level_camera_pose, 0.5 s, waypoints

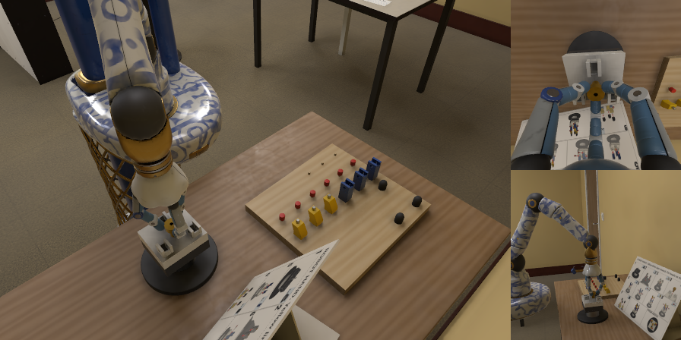R -166 568 431, 0 100 1, 99 0 14, 23, tips 0 -19 147, 16 9 147, -18 10 147. Base. Camera 704, -1 71 71, 100 2 0
R458642358500600501599500514023t500500500i500500500m500500500 B500500500

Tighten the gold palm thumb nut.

R458642358500600501600500501005t500518490i479489486m524486484
